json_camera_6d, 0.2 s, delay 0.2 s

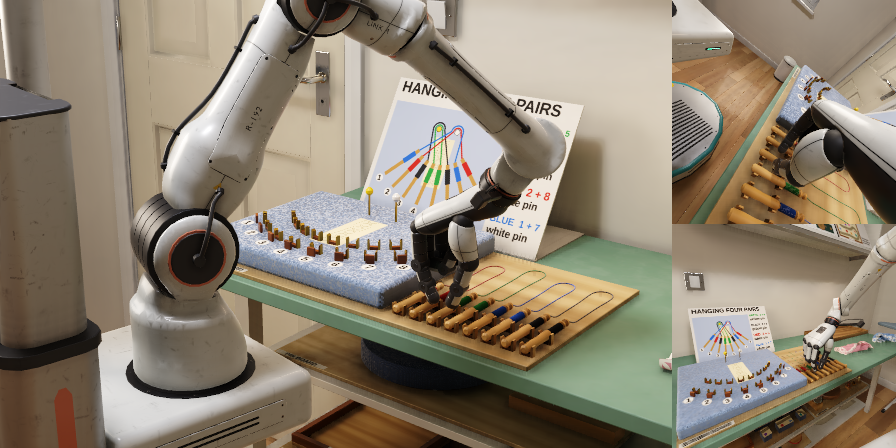R 168 111 1692, 0 95 32, -76 -20 61, 2, tips 21 50 176, 23 84 178, 9 62 105, -14 57 94, -31 55 85. Camera 713, 0 -94 -33
{"arm": {"position": [0.168, 0.111, 1.692], "rotation": [-0.644, 0.248, -0.723, -0.765, -0.204, 0.611], "gripper": 0.002, "thumb": [0.021, 0.050, 0.176], "index": [0.023, 0.084, 0.178], "middle": [0.009, 0.062, 0.105], "ring": [-0.014, 0.057, 0.094], "little": [-0.031, 0.055, 0.085]}}

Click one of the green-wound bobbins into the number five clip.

{"arm": {"position": [0.168, 0.114, 1.692], "rotation": [-0.645, 0.249, -0.723, -0.765, -0.204, 0.612], "gripper": 0.003, "thumb": [0.021, 0.049, 0.176], "index": [0.022, 0.084, 0.178], "middle": [0.009, 0.062, 0.105], "ring": [-0.014, 0.057, 0.094], "little": [-0.030, 0.055, 0.085]}}
